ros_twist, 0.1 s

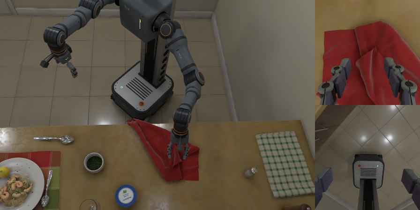R 606 27 226, 0 0 -100, 0 -100 0, 106. L 523 670 90, 33 33 -88, 62 -78 -6, 56. Camera 918 759 1295, -39 -24 -89, -66 75 8

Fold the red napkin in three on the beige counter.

right_twist: {linear: {x: 0.000, y: 0.000, z: 0.000}, angular: {x: 0.00, y: 0.00, z: 0.00}}
right_gripper: {position: 0.106}
left_twist: {linear: {x: -0.004, y: -0.006, z: -0.007}, angular: {x: -0.10, y: -0.05, z: 0.18}}
left_gripper: {position: 0.056}
